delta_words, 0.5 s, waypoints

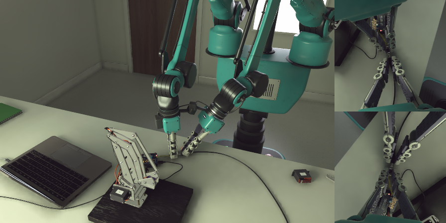R 18 613 750, 8 100 2, 20 0 -98, 10. L 66 610 761, -56 82 -11, -20 0 98, 9. Camera 635, 0 52 86, 100 0 0

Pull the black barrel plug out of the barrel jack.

R near 1 tipaway 0 close 10 L right 18 down 1 away 3 tipaway 0 close 9
